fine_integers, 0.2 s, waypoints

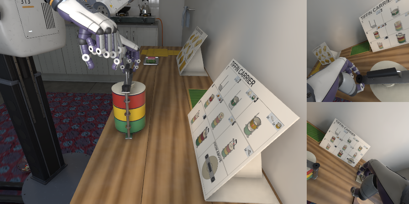R 579 -221 332, 0 0 -100, 96 30 0, 25, tips 15 19 124, 15 75 125, 6 44 74, -10 40 66, -21 39 60. L 477 71 217, 0 0 -100, -65 -76 0, 15, tips 15 -25 125, 16 -65 126, 7 -44 70, -10 -42 61, -21 -41 56. Base. Camera 867 -586 473, -35 81 -47, 91 41 1
57946,-22124,33249,18634,25276,-22,2522,1459,1879,12423,1533,7451,12488,614,4353,7410,-989,4016,6593,-2141,3903,5963,47680,7074,21656,29431,-10849,16,1485,1526,-2469,12459,1606,-6460,12554,704,-4448,7000,-1010,-4168,6136,-2143,-4067,5553,0,0,0

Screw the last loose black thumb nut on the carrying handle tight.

57951,-22125,33248,18634,25276,-22,2504,1444,1891,12422,1609,7498,12494,654,4370,7407,-992,4036,6544,-2073,3881,5972,47682,7073,21665,29430,-10850,19,0,1461,-3710,12262,1656,-5276,12361,701,-4451,6926,-1017,-4166,6101,-2104,-4069,5572,0,0,0
